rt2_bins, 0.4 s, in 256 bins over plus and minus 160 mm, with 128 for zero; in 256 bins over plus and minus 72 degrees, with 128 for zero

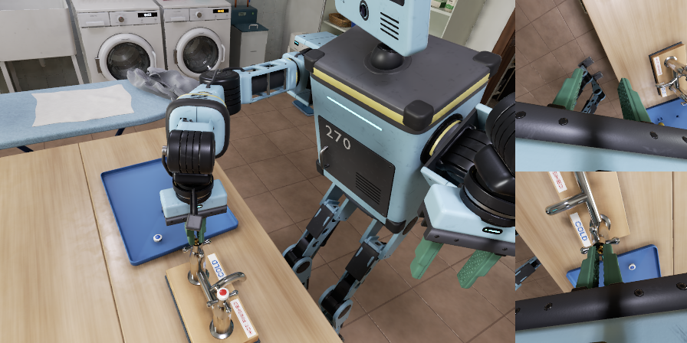R 570 23 1033, 0 0 -100, 98 -21 0, 8. L 389 372 1214, 0 1 -100, 71 -70 0, 50. Base. Camera 755 427 1563, -49 -61 -63, -82 57 9

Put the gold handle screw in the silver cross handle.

0 128 128 124 128 128 128 243 128 128 128 128 128 128 139 128 128 128
